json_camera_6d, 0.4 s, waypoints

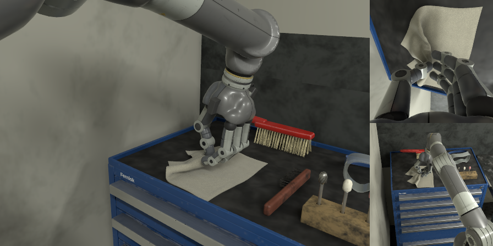R 65 67 776, -22 84 50, 70 49 -52, 0, tips 0 -8 173, 30 8 176, 0 13 178, -30 6 176. Camera 1321, 1 -95 -32
{"arm": {"position": [0.065, 0.067, 0.776], "rotation": [0.681, -0.233, 0.695, 0.699, 0.492, -0.520], "gripper": 0.000, "thumb": [0.000, -0.008, 0.173], "index": [0.030, 0.008, 0.176], "middle": [0.000, 0.013, 0.178], "ring": [-0.030, 0.006, 0.176]}}

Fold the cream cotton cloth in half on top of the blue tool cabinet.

{"arm": {"position": [0.072, 0.074, 0.773], "rotation": [0.681, -0.230, 0.695, 0.714, 0.423, -0.558], "gripper": 0.000, "thumb": [0.000, -0.005, 0.172], "index": [0.030, 0.008, 0.176], "middle": [0.000, 0.009, 0.176], "ring": [-0.030, 0.006, 0.177]}}
